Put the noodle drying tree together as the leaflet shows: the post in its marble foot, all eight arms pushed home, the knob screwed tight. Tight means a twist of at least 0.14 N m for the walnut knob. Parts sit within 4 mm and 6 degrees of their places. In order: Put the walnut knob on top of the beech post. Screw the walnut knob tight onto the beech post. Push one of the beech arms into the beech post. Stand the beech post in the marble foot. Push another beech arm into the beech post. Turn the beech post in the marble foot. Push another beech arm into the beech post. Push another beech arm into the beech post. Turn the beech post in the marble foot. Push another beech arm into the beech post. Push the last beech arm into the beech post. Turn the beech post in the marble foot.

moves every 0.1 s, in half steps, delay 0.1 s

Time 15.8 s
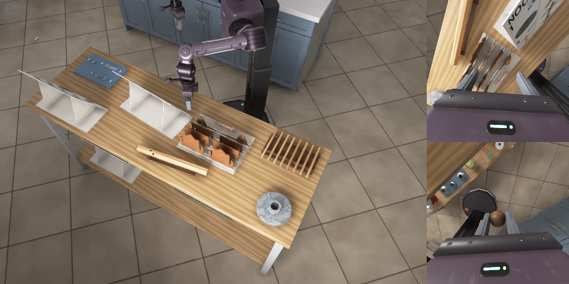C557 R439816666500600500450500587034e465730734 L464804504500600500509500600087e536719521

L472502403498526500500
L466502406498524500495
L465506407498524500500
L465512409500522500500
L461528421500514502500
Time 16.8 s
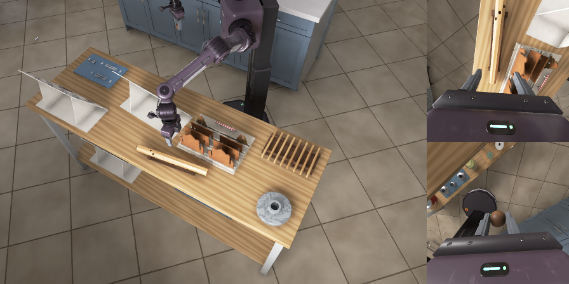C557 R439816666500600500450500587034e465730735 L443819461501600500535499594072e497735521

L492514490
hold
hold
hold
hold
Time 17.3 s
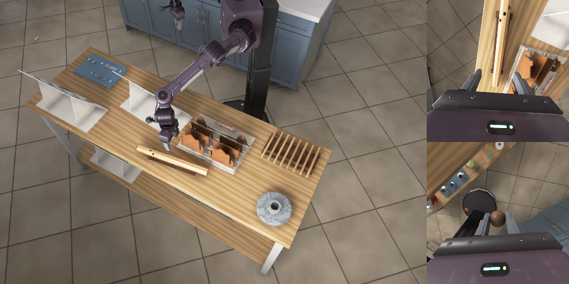C557 R439816666500600500450500587034e465730735 L442821460500600500535500594072e495738521

hold
L503498505
hold
L503496505
L503496505
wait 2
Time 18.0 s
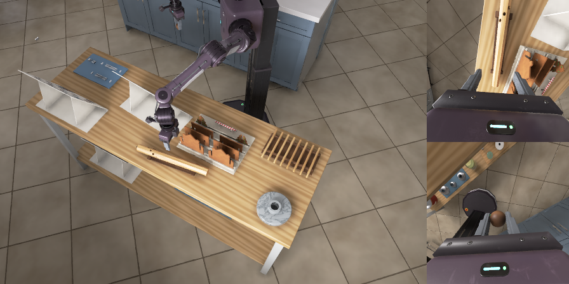C557 R439816666500600500450500587034e465730735 L442821460500600500535500594072e495738521

R502502502 L504500503
R502510502e497510495 L504508503e493512503
R504522503e497522495 L501520504e493526503
R502532502e496534497 L501530504e493538503
R502540502e496540497 L504540503e494544501
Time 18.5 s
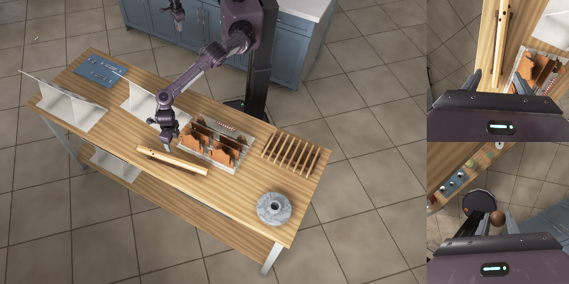C557 R439821666500600500450500586034e465735735 L442826460500600500535500594072e495742521

R502550502e495544497 L504548503e494550499
R502546502e495544497 L504544503e494548501
R502542502e496542497 L502540502e494546501
R504540503e496540497 L501538504e494546501
R503536505e498538498 L503534505e494544501
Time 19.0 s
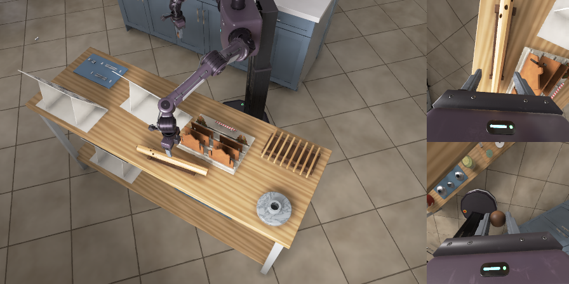C557 R439834666500600500450500587034e464747734 L442839460500600500535500594072e496754521

R502536502e498538498 L504534503e493544503
R502540502e497540495 L502538502e493546503
R502540502e497542495 L502538502e493548503
R502538502e496542497 L502538502e494546501
R502538502e496540497 L501536504e494544501
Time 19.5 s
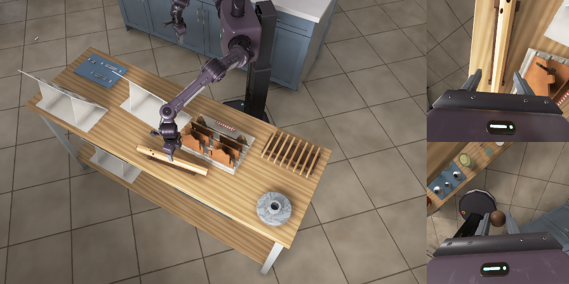C557 R439845666500600500450500587034e464758735 L442850460500600500535500594072e495765521

R502538502e497538495 L503534505e494544501
R502538502e497538495 L504536503e494544501
R502536502e498538498 L502536502e494544501
R502536502e498538498 L504536503e493544503
R502536502e498540498 L504534503e493544503
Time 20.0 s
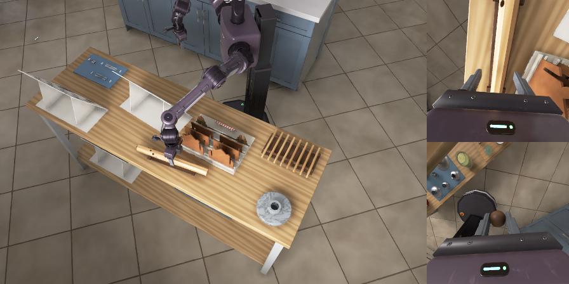C557 R439855666500600500450500587034e464769734 L442861460500600500535500594072e495776521

R502532502e500538498 L501530504e493542503
R502522502e501528496 L501520504e493534505
R502510502
hold
hold
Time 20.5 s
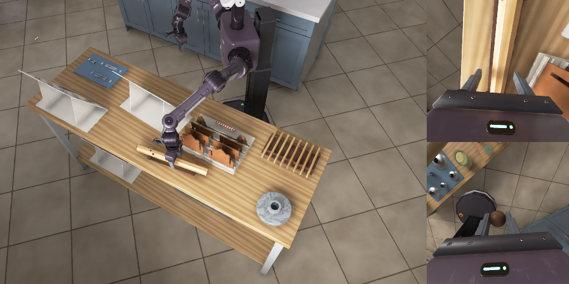C557 R439860666500600500450500587034e465775735 L442866460500600500535500594072e496782521

hold
L502500502
L502500502500500500494
L503510505500502500500
L504526509500504500488
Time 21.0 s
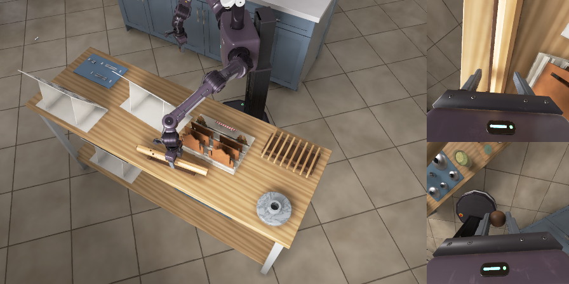C557 R439861666500600500450500587034e465775734 L442867460500600500536500593072e495782521

L502536509500504500500
L501536504500504502500
L502524502
L504508503
hold
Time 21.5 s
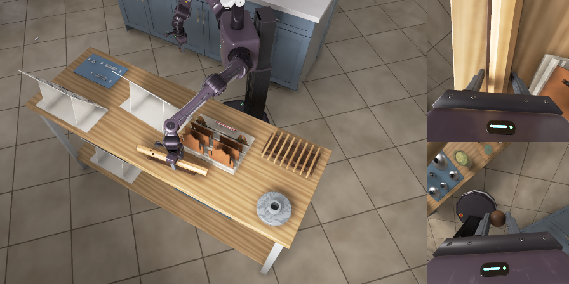C557 R439861666500600500450500587034e465775734 L442875461500600500538500592060e496785519

hold
hold
L502498502
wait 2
L501498504500500500487
L503498507500500500460
L503498505500500500460
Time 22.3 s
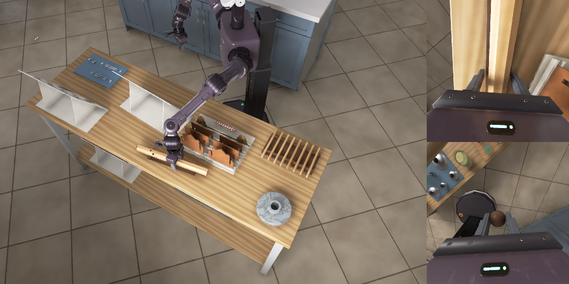C557 R439861666500600500450500587034e465775734 L442875462500600500538500592060e496785519

L502496502498500500460
L502498502498500500460
L502498502500500500460
L504498503500500500490
L504498503500500500490
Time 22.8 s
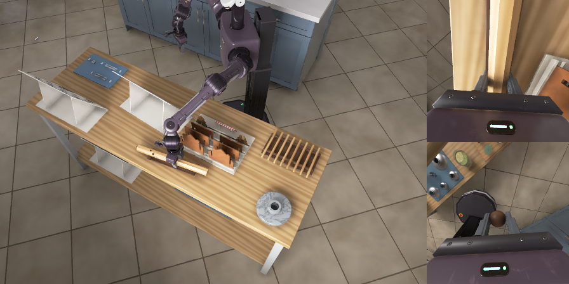C557 R439861666500600500450500587034e465775734 L442875461500600500538500592038e496785519

L502498502500500500490
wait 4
R502498502 L504496503
R502492502e496494497 L504490503e496496501
R504482503e496484497 L502480502e494488501
R504474503e496474497 L501468504e493478503
R504466503e497466495 L501460504e496470501
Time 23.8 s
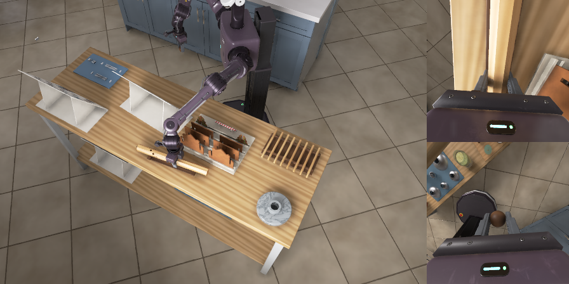C557 R439858666500600500450500587034e465772735 L442873461500600500538500592038e496781519

R504458503e497460495 L501452504e496464501
R502452502e497456495 L502446502e493460503
R502448502e499454496 L504442503e495458505
R502452502e499458496 L504448503e495462503
R501458504e497462495 L501454504e493466503
